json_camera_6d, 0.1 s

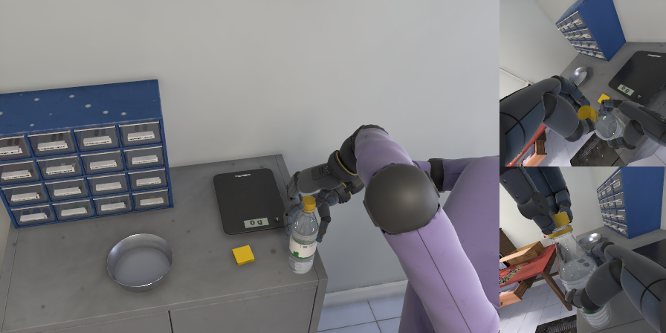R 126 151 1141, -23 93 -28, -97 -20 14, 50, tips 20 10 106, 26 76 106, 7 76 106. L 124 73 1070, -1 73 69, 100 2 0, 21, tips 17 -20 105, 26 -57 106, 7 -57 106. Camera 997, 2 -73 -68
{"right": {"position": [0.126, 0.151, 1.141], "rotation": [-0.075, -0.303, -0.950, -0.971, -0.195, 0.139], "gripper": 0.050, "thumb": [0.020, 0.010, 0.106], "index": [0.026, 0.076, 0.106], "middle": [0.007, 0.076, 0.106]}, "left": {"position": [0.124, 0.073, 1.070], "rotation": [0.008, -0.686, 0.728, 1.000, 0.016, 0.004], "gripper": 0.021, "thumb": [0.017, -0.020, 0.105], "index": [0.026, -0.057, 0.106], "middle": [0.007, -0.057, 0.106]}}

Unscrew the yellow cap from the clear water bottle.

{"right": {"position": [0.126, 0.152, 1.142], "rotation": [-0.086, -0.305, -0.948, -0.971, -0.187, 0.149], "gripper": 0.036, "thumb": [0.025, 0.059, 0.085], "index": [0.026, 0.039, 0.094], "middle": [0.007, 0.056, 0.102]}, "left": {"position": [0.126, 0.073, 1.070], "rotation": [-0.408, -0.626, 0.665, 0.913, -0.270, 0.306], "gripper": 0.007, "thumb": [0.026, -0.064, 0.080], "index": [0.026, -0.026, 0.086], "middle": [0.007, -0.039, 0.098]}}
